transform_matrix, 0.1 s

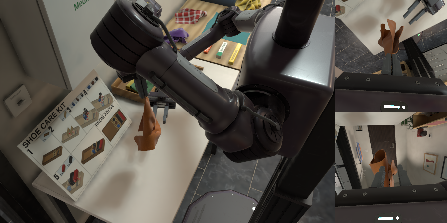R 405 -40 927, -31 95 -11, -95 -31 0, 29. L 410 55 1152, -19 8 -98, -57 -82 5, 2. Base. Camera 79 614 1781, 27 -61 -74, -91 -41 0
right matrix: 0.036 -0.952 -0.305 0.405 -0.101 -0.307 0.946 -0.040 -0.994 -0.003 -0.107 0.927; gripper: 0.029
left matrix: 0.797 -0.572 -0.192 0.410 -0.569 -0.819 0.076 0.055 -0.201 0.048 -0.979 1.152; gripper: 0.002
base: 0.000 0.000 0.000

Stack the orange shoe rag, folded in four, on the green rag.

right matrix: 0.035 -0.951 -0.306 0.401 -0.100 -0.308 0.946 -0.029 -0.994 -0.003 -0.106 0.927; gripper: 0.032
left matrix: 0.797 -0.573 -0.192 0.410 -0.570 -0.818 0.077 0.055 -0.201 0.048 -0.978 1.152; gripper: 0.003
